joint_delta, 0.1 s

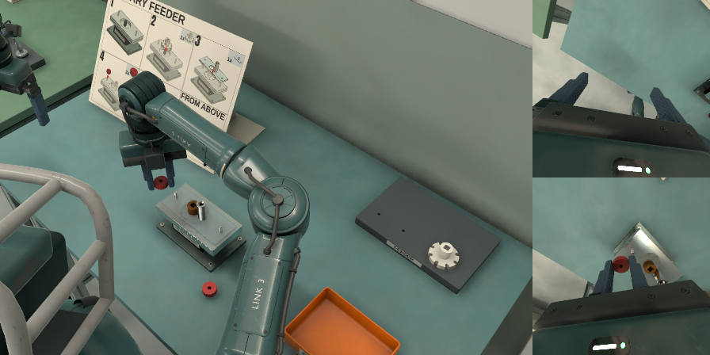R joints 110 -1 -87 69 -72 99 -141, 450 73 121, 0 0 -100, 54 -84 0, 27. L joints -31 133 36 77 126 -95 13, 473 395 179, 0 0 -100, 0 -100 0, 110. Torso joints 255. Base. Camera -116 -350 874, 63 23 -74, 35 -94 0

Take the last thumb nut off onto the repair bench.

R506445499488510486625494 B500500500
